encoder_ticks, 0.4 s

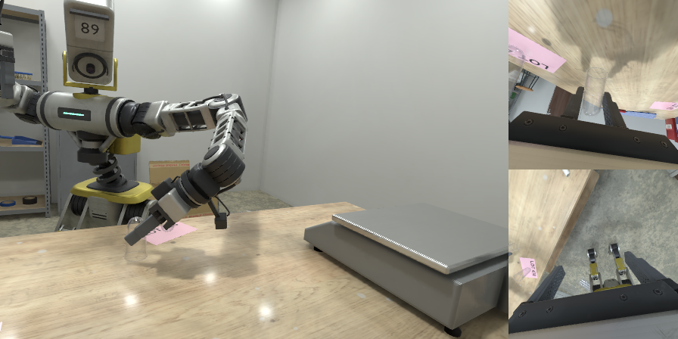R joints 115 0 -72 67 -72 115 -105, 401 45 280, 0 0 -100, 0 -100 0, 110. L joints -52 109 28 67 159 -79 75, 436 440 48, 15 -71 -69, 98 21 0, 35. Torso joints 355. Camera 935 765 298, -96 -22 -19, -24 97 9
3362,2043,1225,2805,1234,3354,855,110,1453,3284,2363,2811,3858,1152,2898,35,355

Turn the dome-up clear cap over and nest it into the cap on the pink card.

3362,2043,1225,2805,1234,3354,854,110,1533,3294,2328,2860,3766,1173,2967,31,355
